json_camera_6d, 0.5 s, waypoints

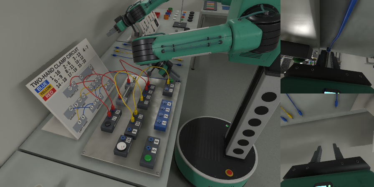R -177 -360 1132, -78 33 54, -25 63 -74, 39. L 220 -93 1126, 79 58 22, 24 -62 74, 20. Base. Camera 684, -1 -76 -65
{"right": {"position": [-0.177, -0.360, 1.132], "rotation": [0.576, 0.709, 0.406, -0.248, 0.625, -0.740], "gripper": 0.039}, "left": {"position": [0.220, -0.093, 1.126], "rotation": [-0.567, 0.529, 0.631, 0.244, -0.624, 0.742], "gripper": 0.020}, "base": [0.000, 0.000, 0.000]}

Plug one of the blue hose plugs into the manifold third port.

{"right": {"position": [-0.177, -0.360, 1.132], "rotation": [0.576, 0.709, 0.406, -0.248, 0.625, -0.740], "gripper": 0.039}, "left": {"position": [0.221, -0.086, 1.133], "rotation": [-0.568, 0.528, 0.631, 0.244, -0.624, 0.742], "gripper": 0.020}, "base": [0.000, 0.000, 0.000]}
